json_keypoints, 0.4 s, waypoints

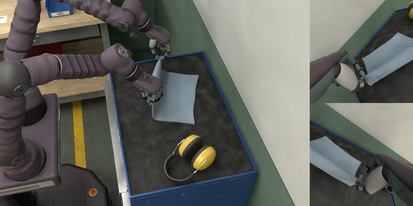R 581 -57 1068, 0 0 -100, 94 -33 0, 0, tips 15 32 139, 15 50 139, 7 37 66, -10 36 58, -23 36 52. L 663 181 1068, 0 0 -100, -95 32 0, 0, tips 15 -33 139, 15 -50 139, 7 -37 66, -9 -36 58, -23 -36 52. Camera 465 -958 2062, 9 66 -74, 98 -19 -5
{"right": {"points": [581.0, -56.8, 1187.9, 571.7, -53.8, 1067.9, 590.6, -60.4, 1067.9], "thumb": [14.7, 32.2, 139.1], "index": [15.3, 49.6, 139.0], "middle": [6.9, 37.3, 65.8], "ring": [-9.6, 36.5, 57.8], "little": [-23.2, 35.9, 51.8]}, "left": {"points": [663.4, 181.1, 1188.5, 653.8, 184.1, 1068.5, 672.7, 177.7, 1068.5], "thumb": [15.5, -33.0, 139.1], "index": [15.3, -50.3, 139.3], "middle": [6.8, -37.1, 65.7], "ring": [-8.8, -36.3, 57.6], "little": [-23.0, -35.6, 51.9]}}

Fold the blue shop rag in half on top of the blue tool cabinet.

{"right": {"points": [652.7, -83.3, 1172.6, 643.2, -80.4, 1052.6, 662.2, -86.8, 1052.6], "thumb": [16.2, 42.2, 136.2], "index": [17.0, 43.1, 136.8], "middle": [6.9, 37.4, 65.8], "ring": [-9.6, 36.5, 57.9], "little": [-23.2, 36.0, 51.8]}, "left": {"points": [733.7, 153.2, 1172.3, 724.3, 156.3, 1052.3, 743.2, 149.8, 1052.3], "thumb": [15.7, -41.5, 136.7], "index": [16.4, -42.4, 136.3], "middle": [6.8, -37.2, 65.8], "ring": [-8.8, -36.4, 57.6], "little": [-23.0, -35.7, 51.9]}}
